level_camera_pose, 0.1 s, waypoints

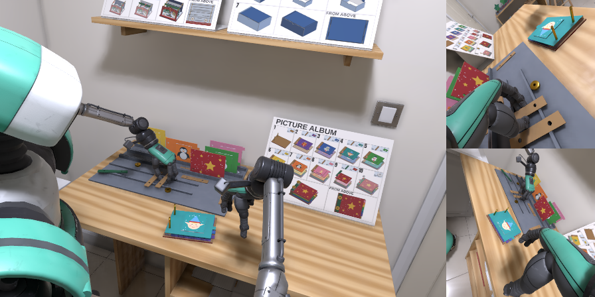R 69 511 615, 0 100 -2, -39 2 92, 86, tips 15 -4 124, 24 97 126, 6 97 125, -10 41 66, -21 39 60. L -173 658 1003, 2 100 1, -95 2 31, 15, tips 15 -31 124, 23 -61 125, 6 -62 125, -10 -40 61, -21 -40 55. Base. Camera 679, 3 45 89, 100 -8 0
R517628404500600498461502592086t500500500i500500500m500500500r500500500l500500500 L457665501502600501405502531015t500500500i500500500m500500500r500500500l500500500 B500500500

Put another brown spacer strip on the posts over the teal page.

R517628404500600498461502592085r500500499l501500500 L457662501502600501405502531001t502486496i499507498m499505498r500500497l500500498
